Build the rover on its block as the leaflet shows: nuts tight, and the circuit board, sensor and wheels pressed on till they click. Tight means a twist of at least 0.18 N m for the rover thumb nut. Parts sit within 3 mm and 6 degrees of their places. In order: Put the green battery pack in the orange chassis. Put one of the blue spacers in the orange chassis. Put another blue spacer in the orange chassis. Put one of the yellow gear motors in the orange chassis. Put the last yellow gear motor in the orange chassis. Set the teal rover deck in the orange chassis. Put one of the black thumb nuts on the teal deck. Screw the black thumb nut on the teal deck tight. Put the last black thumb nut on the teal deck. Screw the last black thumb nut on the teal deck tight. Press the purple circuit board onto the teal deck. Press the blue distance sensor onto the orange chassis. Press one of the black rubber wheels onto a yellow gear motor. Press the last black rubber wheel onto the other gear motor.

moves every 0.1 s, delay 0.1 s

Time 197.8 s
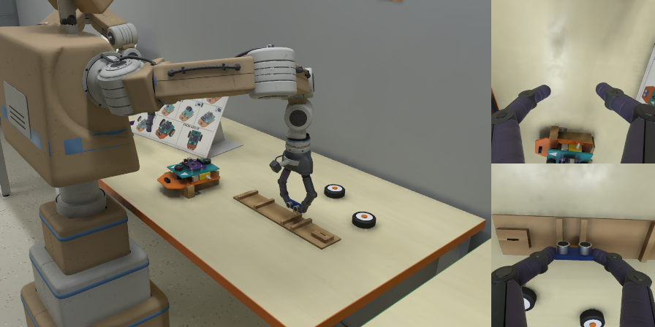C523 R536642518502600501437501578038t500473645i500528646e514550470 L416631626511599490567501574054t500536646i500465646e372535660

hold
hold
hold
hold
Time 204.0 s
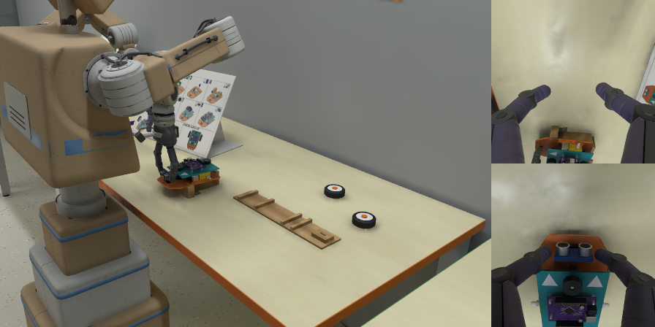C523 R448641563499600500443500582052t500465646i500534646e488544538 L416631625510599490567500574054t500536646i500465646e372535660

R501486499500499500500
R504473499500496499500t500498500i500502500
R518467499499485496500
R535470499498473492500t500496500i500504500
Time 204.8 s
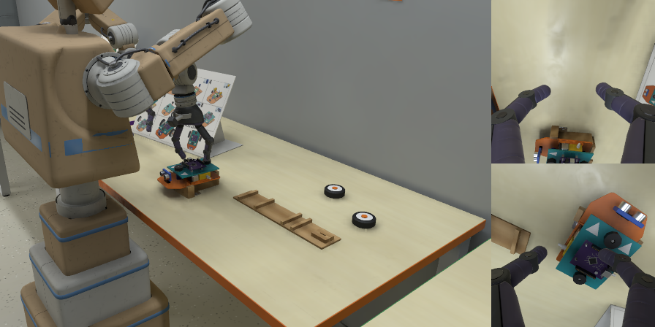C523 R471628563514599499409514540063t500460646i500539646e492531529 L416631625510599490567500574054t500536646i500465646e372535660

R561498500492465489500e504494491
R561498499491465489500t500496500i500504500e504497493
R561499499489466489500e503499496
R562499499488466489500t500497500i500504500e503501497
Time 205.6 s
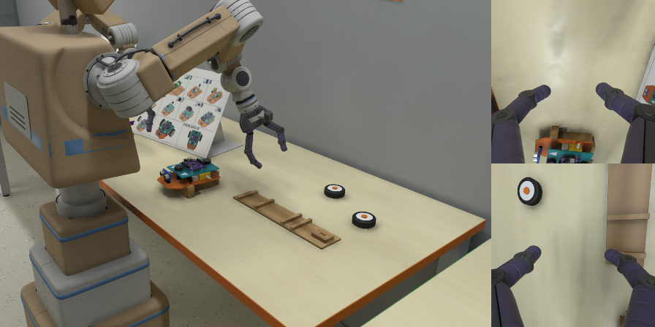C523 R525628562544590496428533439078t500452646i500547646e497530522 L416631625510599490567500574054t500536646i500465646e372535660

R562508499481467489500i500502500e516534498
R557518498479467488500t500499500e513540502
R546530499479469489500e510547505
R533536499481474490500e506547505 Le501500500
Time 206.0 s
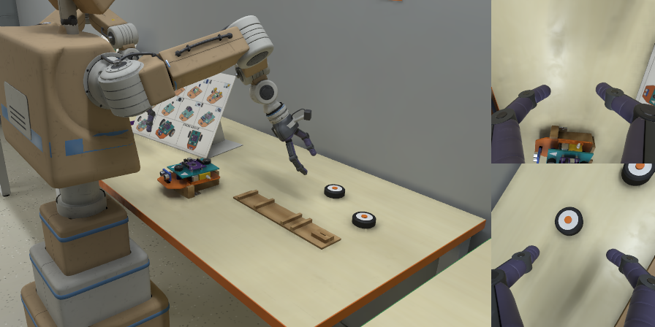C523 R551633561558581496470517406081t500451646i500549646e503543521 L417631625510599490567500574054t500536646i500465646e372535661

R522533498486480492500e503539503
R514524499491486494500e501530502
R506512499496493496500e500516501
Re499508502
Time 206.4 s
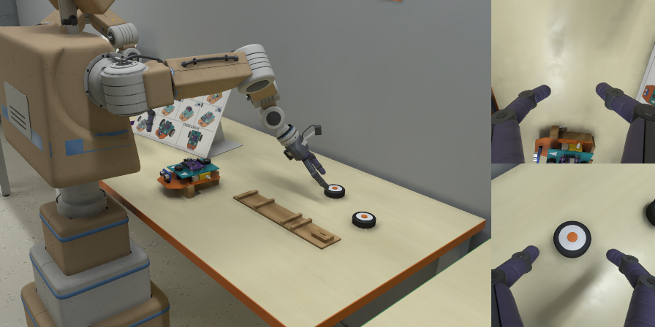C523 R560645561566575496495500400081t500451646i500549646e505558522 L417631625510599490567500574054t500536646i500465646e372535660

R499500500500499499500
hold
hold
R505505498e501510498 L499496499t500505500i500495500
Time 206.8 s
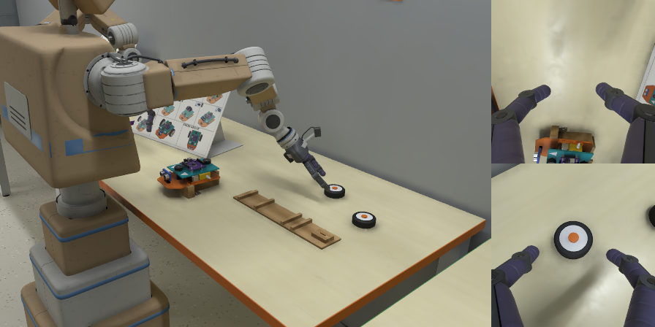C523 R560646561567574497496499400081t500451646i500549646e505559522 L417631625510599490567500574054t500536646i500465646e372535660

R511512497e501520498 L499494499t500506500i500494500
R513514497e500521498 L500492499t500513500i500487500
R511512498501500500500e499518499 L500491499
R509510498e498515501
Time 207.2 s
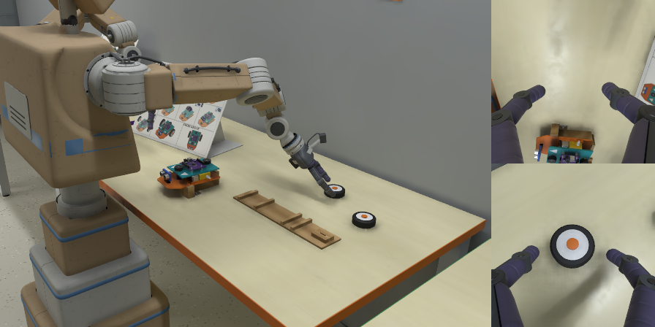C523 R565650560567574497496499400081t500451646i500549646e505565521 L417629625510599490567500574073t500546646i500456647e371534660

R507508498t500506500i500493500e497512503
R504505499t500512500i500487500
Rt500511500i500488500 L500498499
Rt500509500i500488500
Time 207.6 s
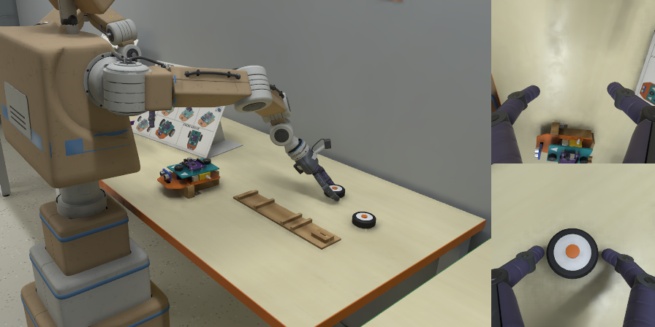C523 R568654560567574497496499400069t500457646i500543646e505569521 L416628625510599490567500574082t500550646i500451646e370533660

Rt500503500i500494500
Rt500514497i500479495
Rt500527493i500462487
Rt500534488i500453479
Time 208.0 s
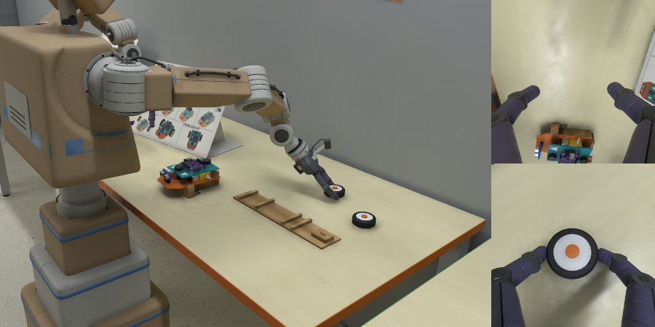C523 R568654560567574497496500400054t500463646i500534646e505570521 L417628625510599490567500574082t500550646i500451646e370533660

Ri500455480
Rt500536487i500452478
hold
Rt500535488
hold
Rt500534488i500453479
R499496498
R495485497502501502500
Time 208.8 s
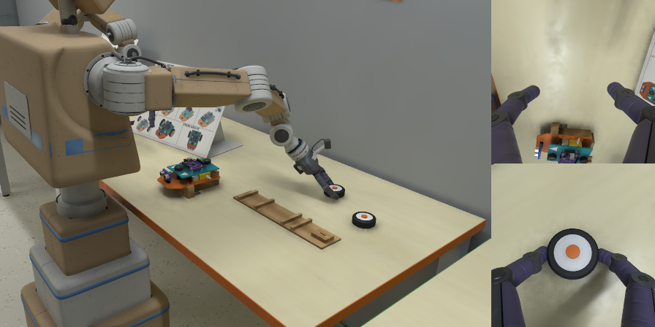C523 R568654560567574497496500400052t500465645i500534646e505569521 L417628625510599490567500574082t500550646i500451646e370533660

R488476495505503505500
R472477487513507513500
R455482480522510520500
R446484476526513525500
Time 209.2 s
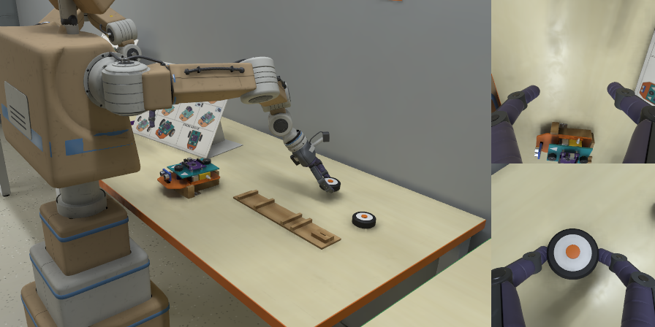C523 R561647558560580501491509401052t500465645i500534646e510562512 L417628626510599490567501574082t500550646i500451646e370533660

R443485475525515528500
R442485476523515531500
R441485476522515533500
R441486475520515534500
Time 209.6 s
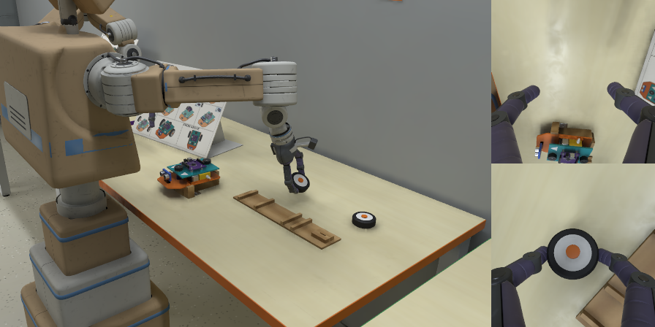C523 R537642549530592525463535414052t500465645i500534646e516558482 L417628625510599490567501574082t500550646i500451646e370533660

R441487476517515535500 L499499499
R439487476516515537500e482507443
R441487477515514537500
R445487479514512535500
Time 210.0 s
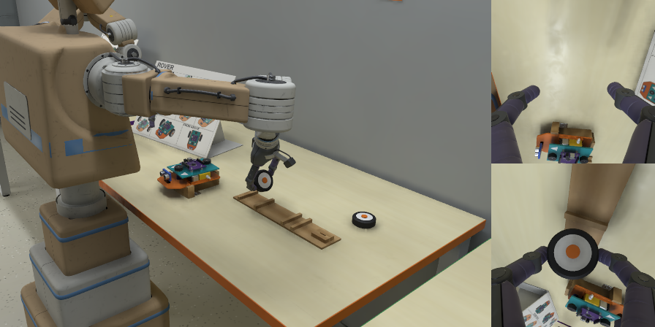C523 R511636541493588546430529435052t500465645i500534646e511561455 L417628625510599490567501574082t500550646i500451646e371533660

R453489482512510529500
R465491487509508522500
R476494491506505515500
R487496495503502508500
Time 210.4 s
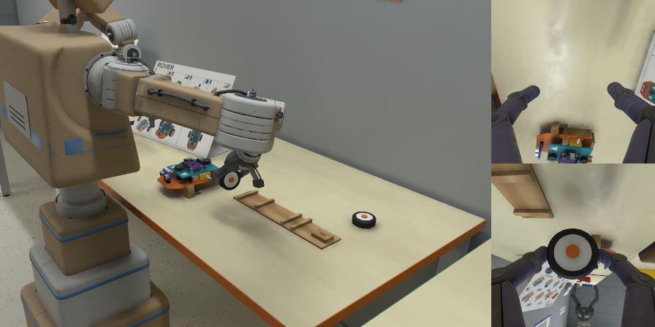C523 R493631534471573562414508450052t500465645i500534646e500564438 L417628625510599490567500574082t500550646i500451646e371533660

hold
R499499500501500501500
hold
hold
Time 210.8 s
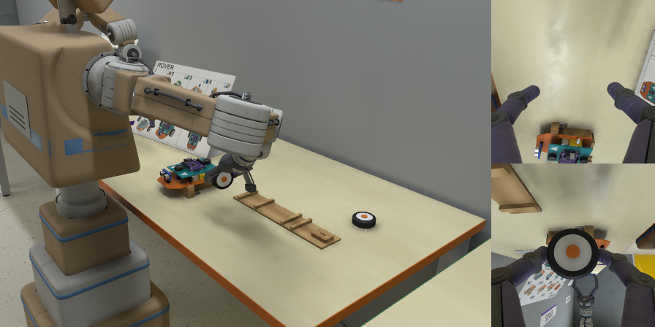C523 R488630533465567566412501453052t500465645i500534646e498564435 L417628625510599490567500574082t500550646i500451646e371533660

hold
hold
R498498500
R497499500 L498499501
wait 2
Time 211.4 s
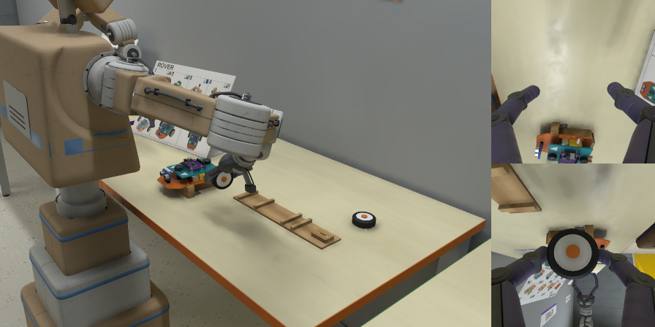C523 R488630533465567566412501453052t500465645i500534646e498564435 L417628625510599490567500574082t500550646i500451646e371533660

hold
B500497496
B499487483
B498474466
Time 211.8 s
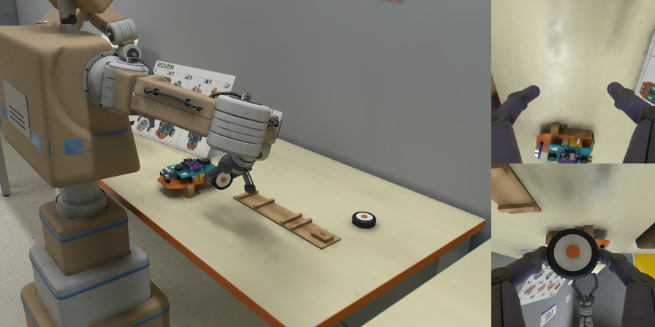C523 R488630532466567566412501453052t500465645i500534646e498564434 L417628625510599490567500574082t500550646i500451646e371533660

B496462450
B495455441
B494451436
B495454439
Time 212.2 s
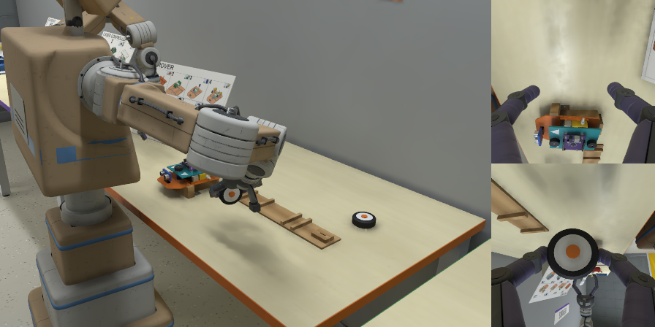C523 R495630507475567570406501465052t500465645i500534646e491564408 L437628608509599489577501564082t500550646i500451646e396533649

B496460447
R499498502 B497471461
R499498503499500500500 B498484479
B501491487
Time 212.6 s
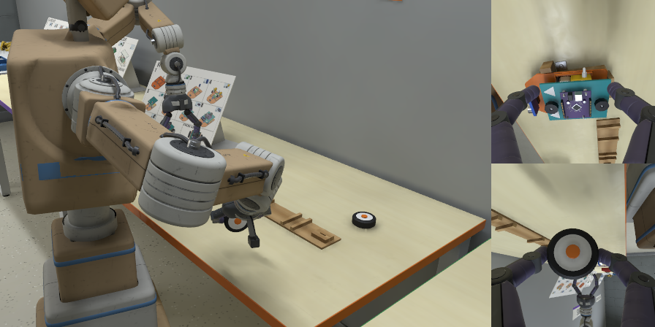C523 R498631479485566573402501479052t500465645i500534646e480564381 L455627588507599488585500553082t500550646i500451646e421533634

R498498503 B506486480
B512475463
B516466449
B518460440
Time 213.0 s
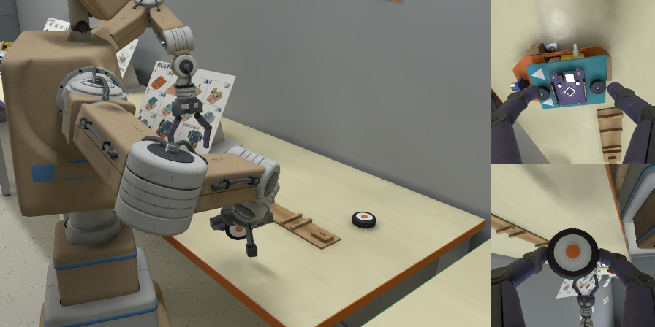C523 R500630467491568573401501487052t500465645i500534646e476564371 L466628579506599486589500546082t500550646i500451646e436533626

B519457436
B518460440
B515468451
B511478466
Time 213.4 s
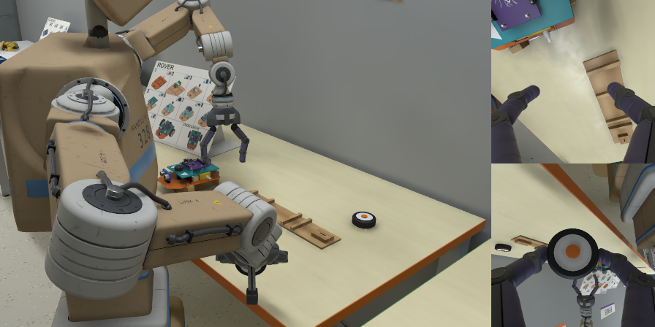C523 R505631435504567574400501505052t500465645i500534646e463564347 L491628552504599486596501529082t500550646i500451646e470533605

B506488483
hold
hold
hold
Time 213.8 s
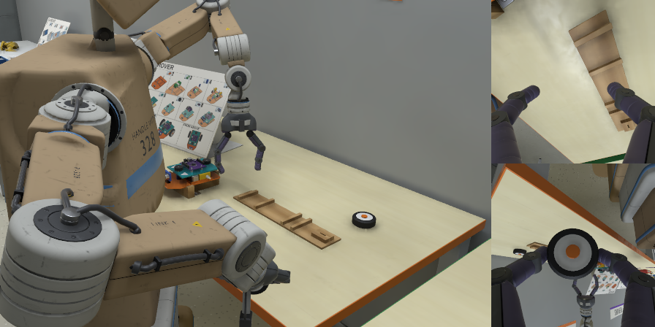C523 R505630425509567574401501511052t500465645i500534646e458564339 L499628542503599486597500523082t500550646i500451646e480533597

hold
hold
L499499500
hold
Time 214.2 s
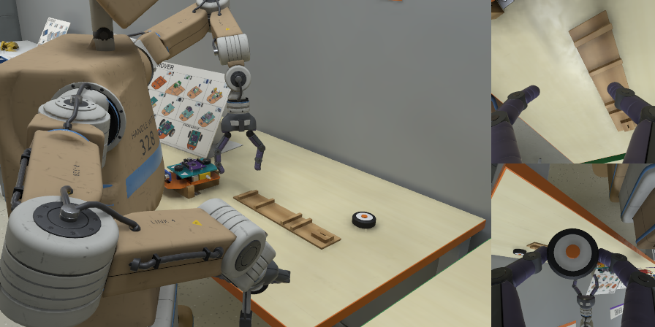C523 R505630425509567574401501511052t500465645i500534646e459564339 L499628542503599486597500523082t500550646i500451646e481533597

hold
hold
L513502495503508496500
L528506489507517492500
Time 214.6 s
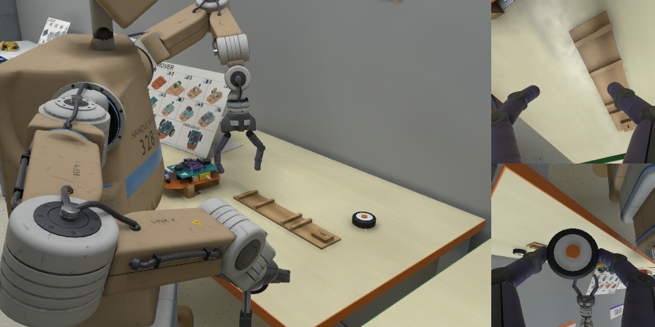C523 R505630425509567574401501511052t500465645i500534646e459564339 L499628542503599486597500523082t500550646i500451646e481533597

L542509483511525488500
L551511479514530484500
L555512478515533482500e528504447
L557513478515534482500e523507449
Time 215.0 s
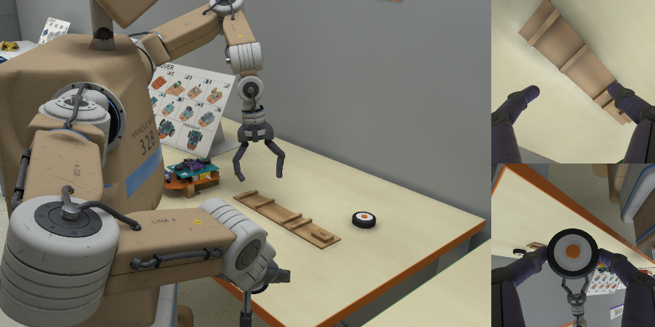C523 R505630425509567574401501511052t500465645i500534646e459564339 L516632536515599497598484489082t500550646i500451646e492533581

L558512479517533484500e520517456
L559513479519533484500e518524456
L557513479521532485500e515529455
L556512479524531486500e511533456
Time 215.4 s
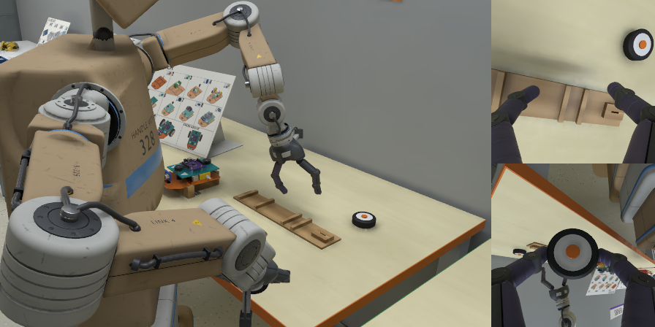C523 R505630425509567574401501511052t500465645i500534646e459564339 L541638527538592508575474439082t500550646i500451646e501539561

L553512481524528488500e509539459
L546511483522523490500e504538465
L534507488517517492500e501531475
L523504492512512494500e499523482
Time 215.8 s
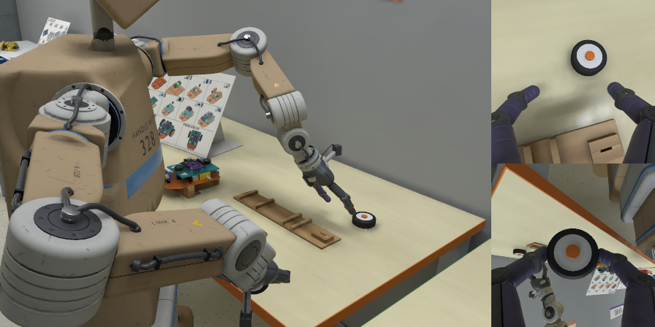C523 R505630425509567574401501511052t500465645i500534646e459564339 L562643520555582517544489411082t500550646i500451646e504554543

L511502497506507496500e499514491
L504499500e500505498
Le500503500
L499498501500500499500
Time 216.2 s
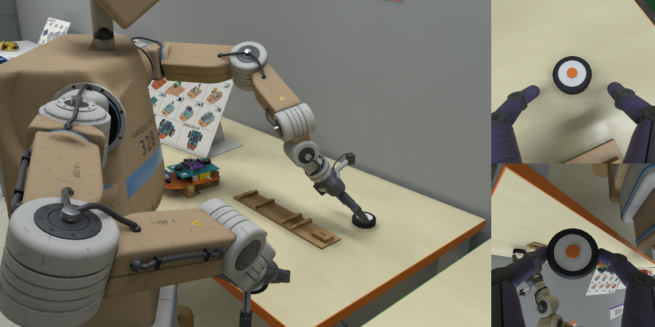C523 R505630425509567574401501511052t500465645i500534646e458564339 L572645517563575520530500405082t500550646i500451646e504560539

hold
L499500501
L505505503
L510511505e499517499
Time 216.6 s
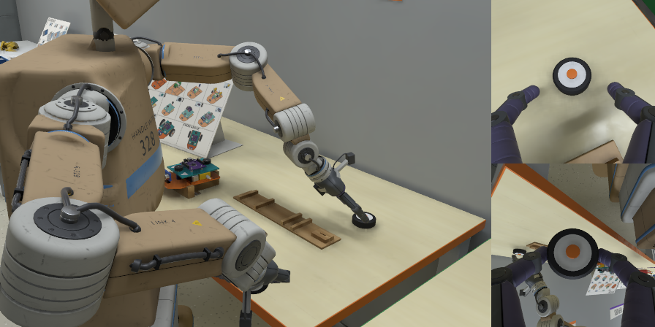C523 R505630425509567574401501511052t500465645i500534646e458564339 L572645517563575520530500405082t500550646i500451646e504560539

L511513506e499521500
L510512506e499520498
L508511504e498517498
L506508504t500493500i500507500e498513498
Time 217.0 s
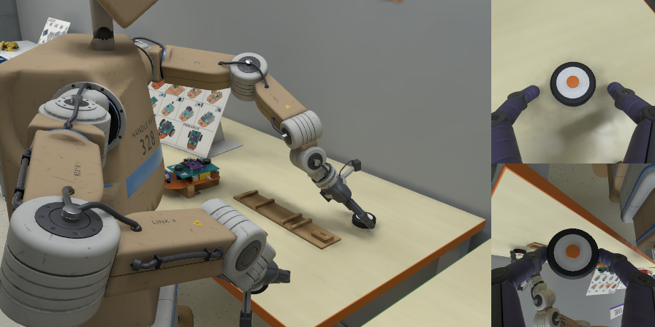C523 R505631425509567574401501511052t500465645i500534646e459564339 L577650519563575520530500405082t500550646i500451646e504567539

L504503503500500499500t500487500i500513500e498508498
L500501502i500513500
Lt500489500i500512500
Lt500496500i500506500
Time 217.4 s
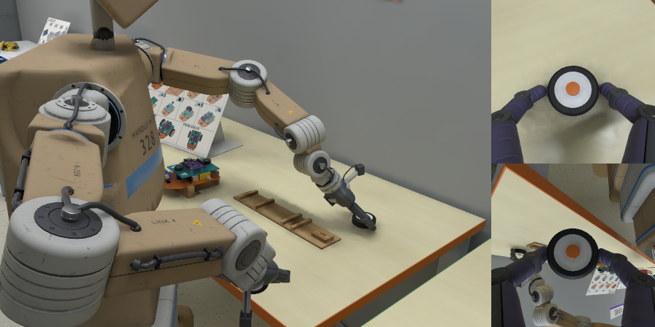C523 R505630425509567574401501511052t500465645i500534646e459564339 L579653519563575520530500405060t500539646i500462646e503570539

Lt500486497i500522495
Lt500473492i500539486
Lt500466488i500547479
L498496501499500500500t500467489
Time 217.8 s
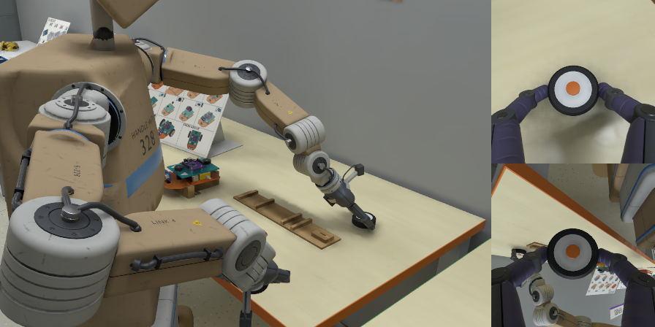C523 R505630425509567574401501511052t500465645i500534646e459564339 L579653520564575520530500405053t500535646i500466646e503570539

L496485499497499500500t500465488i500549478
L493475497492498500500t500466488i500548478
L484475493480496502500
L476479488468495503500t500467488i500547479
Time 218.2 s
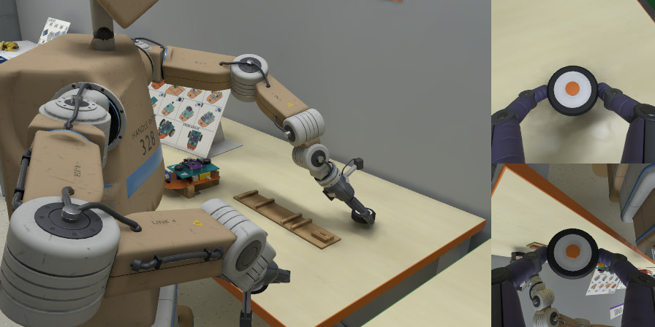C523 R505630425509567574401501511052t500465645i500534646e459564339 L578648519563576517531495405052t500534645i500466646e504566543

L471480485461493503500
L469479483458493504500
L469481483458493505500t500468489i500547480
L469482482458493506500
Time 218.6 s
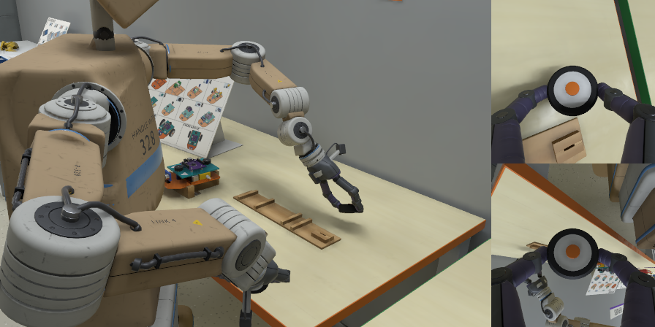C523 R505630426509567574401501511052t500465645i500534646e459564339 L566640511560578482541451423052t500534645i500465646e502563569

L468481482457494508500
L469482483459496510500
L472484485462497511500
L475486486467498510500e478523522
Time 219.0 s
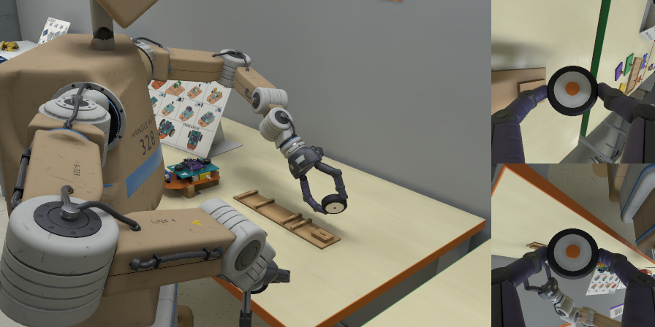C523 R505630425509567574401501511052t500465645i500534646e458564339 L553633502555563445554423466052t500534645i500465646e492572589

L481489490475499507500
L486492493482499505500
L492495497490500503500
L497498499
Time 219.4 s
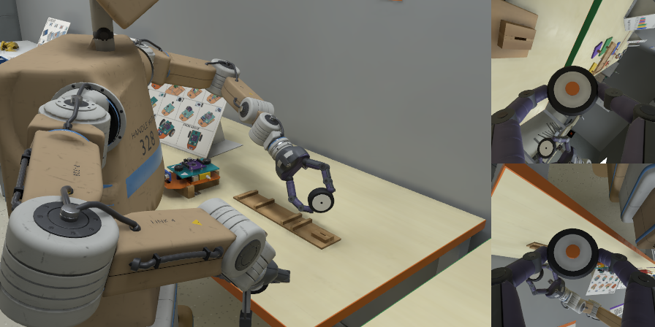C523 R505630425509567574401501511052t500465645i500534646e458564339 L545628496551545427563423497052t500534645i500465646e485580596

hold
L499499500499500500500
hold
hold
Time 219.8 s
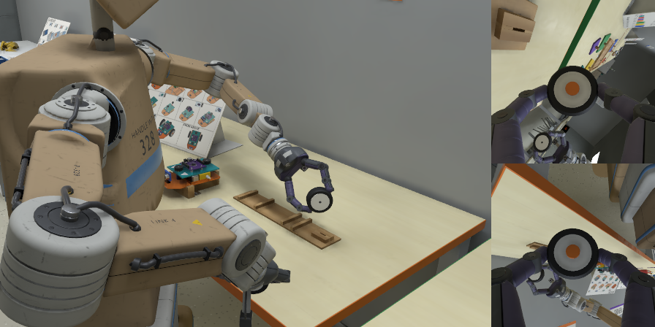C523 R505630425509567574401501511052t500465645i500534646e459564339 L544628496550543425564423499052t500534645i500465646e484581596

B500501501
L499499501 B497506510
B491516526
B484527543
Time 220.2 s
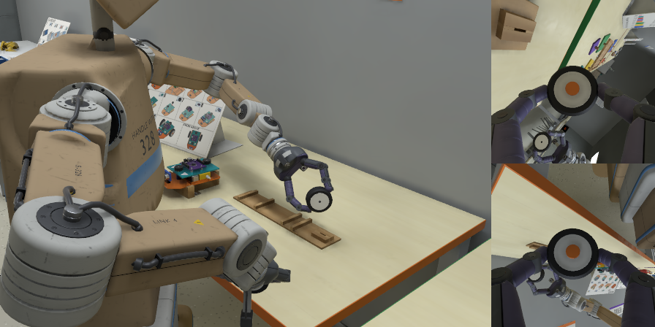C523 R505630426508567574401501511052t500465645i500534646e460564341 L544628496550543425564423499052t500534645i500466646e482581598

B479535556
B477539562
B477540563
B479537558
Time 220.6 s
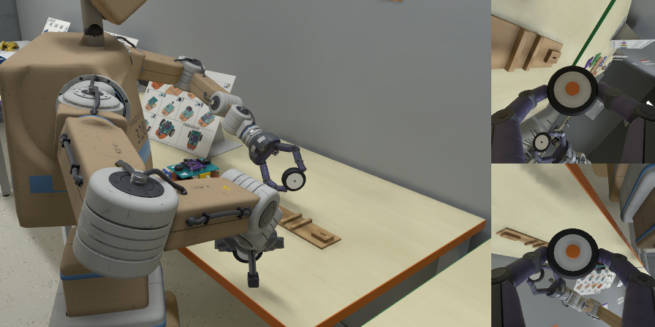C523 R503630453497567574400501494052t500465645i500534646e471564360 L530628529562543434564423510052t500534645i500465646e454581618

B483530547
B489520531
B495510515
B499510515
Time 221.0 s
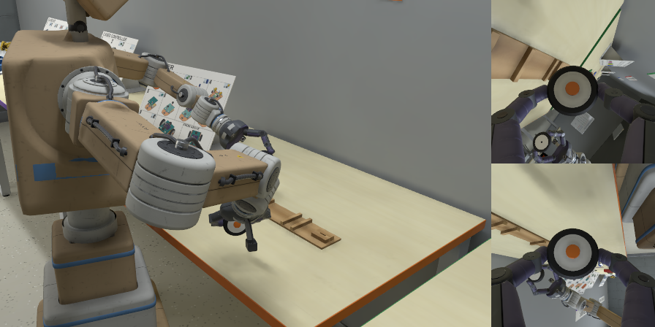C523 R497630476486567573402501481052t500465645i500534646e479564379 L514628555570542443561423519052t500534645i500465646e427581632

B501521527
B501534543
B501543556
B500548563
